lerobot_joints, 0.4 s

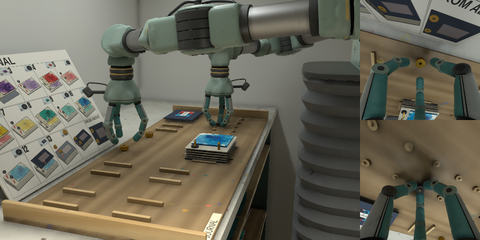R joints 70 51 -80 105 -137 106 109, 472 -279 24, -1 0 -100, -1 100 0, 16, tips 0 -16 147, 14 8 147, -14 9 147. L joints 84 1 -92 36 -123 100 -39, 651 55 50, 0 0 -100, 72 -69 0, 48, tips 0 32 147, 27 -16 147, -28 -16 147. Torso joints 340. Base. Camera 201 937 325, 31 -92 -23, -95 -32 0
{"right_j1.pos": 69.7, "right_j2.pos": 51.2, "right_j3.pos": -79.7, "right_j4.pos": 105.1, "right_j5.pos": -137.3, "right_j6.pos": 106.4, "right_j7.pos": 109.0, "right_grip.pos": 12, "right_thumb_x.pos": 0.0, "right_thumb_y.pos": -15.6, "right_thumb_z.pos": 147.1, "right_index_x.pos": 14.4, "right_index_y.pos": 8.1, "right_index_z.pos": 147.2, "right_middle_x.pos": -14.1, "right_middle_y.pos": 8.6, "right_middle_z.pos": 146.9, "left_j1.pos": 83.7, "left_j2.pos": 0.8, "left_j3.pos": -92.5, "left_j4.pos": 36.2, "left_j5.pos": -122.8, "left_j6.pos": 100.0, "left_j7.pos": -39.1, "left_grip.pos": 34, "left_thumb_x.pos": 0.0, "left_thumb_y.pos": 32.0, "left_thumb_z.pos": 146.6, "left_index_x.pos": 27.4, "left_index_y.pos": -16.0, "left_index_z.pos": 146.7, "left_middle_x.pos": -27.8, "left_middle_y.pos": -16.0, "left_middle_z.pos": 146.8, "t1.pos": 339.5, "forward.pos": 0.0, "left.pos": 0.0, "turn_left.pos": 0.0}

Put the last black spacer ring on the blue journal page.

{"right_j1.pos": 70.9, "right_j2.pos": 51.5, "right_j3.pos": -79.7, "right_j4.pos": 105.9, "right_j5.pos": -137.0, "right_j6.pos": 107.6, "right_j7.pos": 108.8, "right_grip.pos": 0, "right_thumb_x.pos": 0.0, "right_thumb_y.pos": -8.9, "right_thumb_z.pos": 144.7, "right_index_x.pos": 6.1, "right_index_y.pos": 3.1, "right_index_z.pos": 143.5, "right_middle_x.pos": -5.6, "right_middle_y.pos": 3.3, "right_middle_z.pos": 143.3, "left_j1.pos": 83.7, "left_j2.pos": 0.9, "left_j3.pos": -92.5, "left_j4.pos": 36.4, "left_j5.pos": -122.8, "left_j6.pos": 100.0, "left_j7.pos": -39.0, "left_grip.pos": 34, "left_thumb_x.pos": 0.0, "left_thumb_y.pos": 32.7, "left_thumb_z.pos": 146.7, "left_index_x.pos": 27.2, "left_index_y.pos": -15.5, "left_index_z.pos": 146.8, "left_middle_x.pos": -28.1, "left_middle_y.pos": -16.3, "left_middle_z.pos": 146.9, "t1.pos": 339.5, "forward.pos": 0.2, "left.pos": 0.0, "turn_left.pos": 0.0}
